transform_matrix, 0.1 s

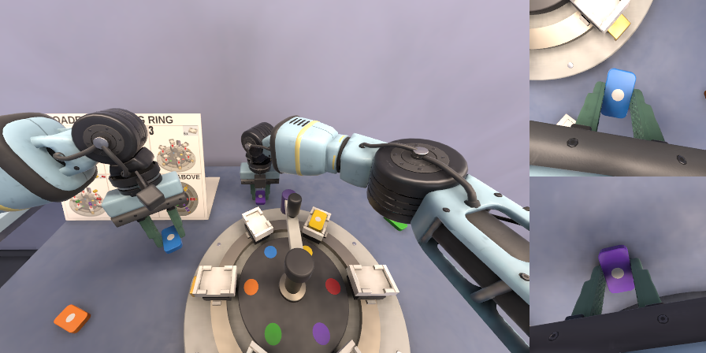R 610 15 16, -1 0 -100, 3 -100 0, 31. L 405 194 121, -21 -12 -97, -51 86 0, 31. Base. Head 0 41. Camera 215 0 448, 75 0 -66, 0 -100 0
right matrix: 1.000 0.030 -0.007 0.610 0.030 -1.000 0.004 0.015 -0.007 -0.004 -1.000 0.016; gripper: 0.031
left matrix: -0.835 -0.510 -0.207 0.405 -0.495 0.860 -0.122 0.194 0.240 0.001 -0.971 0.121; gripper: 0.031
base: 0.000 0.000 0.000
head: 0.001 0.722

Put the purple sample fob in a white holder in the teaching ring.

right matrix: 0.999 0.039 -0.007 0.608 0.039 -0.999 0.004 0.012 -0.007 -0.004 -1.000 0.026; gripper: 0.023
left gripper: 0.022
head: 0.003 0.722
